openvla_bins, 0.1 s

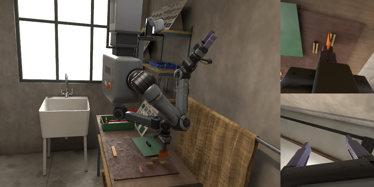R 387 -314 1128, 48 -71 -52, 20 -49 85, 94. L 176 427 1581, -7 97 25, 28 26 -92, 3. Base. Camera 914, 8 -96 -25

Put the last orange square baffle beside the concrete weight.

128 128 128 128 128 128 255 122 118 143 128 123 124 0 128 128 128
